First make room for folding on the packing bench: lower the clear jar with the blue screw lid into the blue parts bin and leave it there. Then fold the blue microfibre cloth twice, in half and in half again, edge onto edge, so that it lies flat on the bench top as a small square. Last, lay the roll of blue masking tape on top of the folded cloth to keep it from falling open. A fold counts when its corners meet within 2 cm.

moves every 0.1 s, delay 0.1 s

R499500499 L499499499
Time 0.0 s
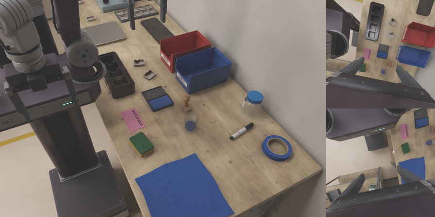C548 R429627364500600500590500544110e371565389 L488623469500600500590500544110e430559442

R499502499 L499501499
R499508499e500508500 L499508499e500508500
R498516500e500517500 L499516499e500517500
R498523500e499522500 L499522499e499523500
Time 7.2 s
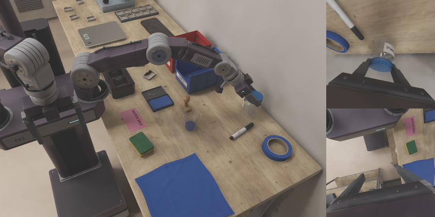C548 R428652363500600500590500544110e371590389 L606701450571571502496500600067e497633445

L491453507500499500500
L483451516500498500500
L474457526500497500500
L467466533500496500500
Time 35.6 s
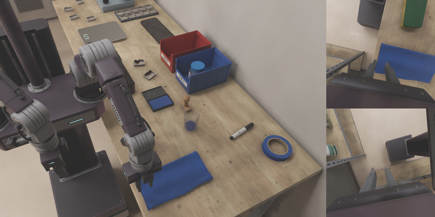C548 R421687353500600500459500591030e372592383 L486707349501600500589499545030e457607396

hold
L500501501
L500509502500501500500
L501519503500503501500
L501523503500503501500
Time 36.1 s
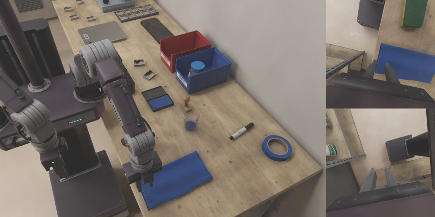C548 R421687353500600500459500591030e372592383 L487709350500600500590500545030e457608396

L501523502500502500500
L500518501
L499513501
L499509501
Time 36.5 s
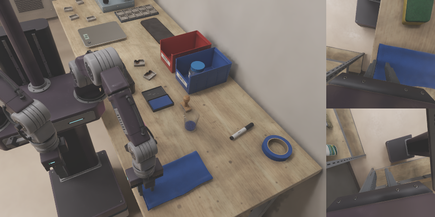C548 R421687353500600500459500591030e372592383 L487718350500600500591500542030e460612393

L499506500
hold
L499502501500501500500
hold
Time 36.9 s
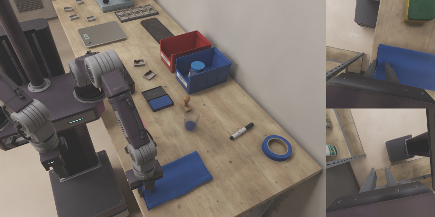C548 R421687353500600500459500591030e372592383 L487721350500600500591500542031e460614392

hold
L499501501500500501490
L499501501500500501490
L499502501500500500490
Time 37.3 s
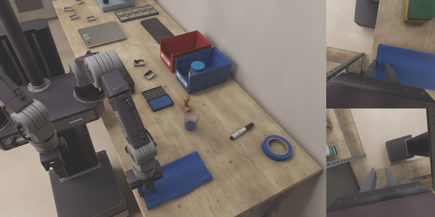C548 R421687353500600500459500591030e373592383 L487721350500600500591500541028e460614392

L499502500500500500490
L499501500500500500490
L499501500500500501490
L498502501500500501494
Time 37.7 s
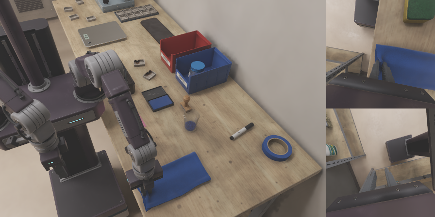C548 R421687353500600500459500591030e372592383 L488721350500600500591499541011e460614392

L498502501500500500494
L498501501500500500494
hold
hold
hold
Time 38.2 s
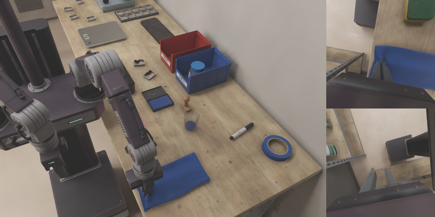C548 R421687353500600500459500591030e372592383 L488721350500600500591499541005e460614392

L498502501500500501490
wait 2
L498503500
hold
L498503501500500500500
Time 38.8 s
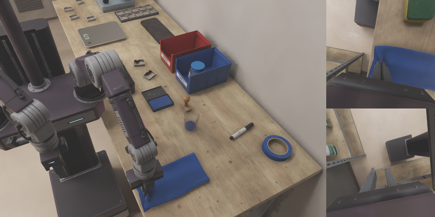C548 R421687353500600500459500591030e372592383 L488720350500600500591500541004e460614392

hold
hold
L499499500
hold
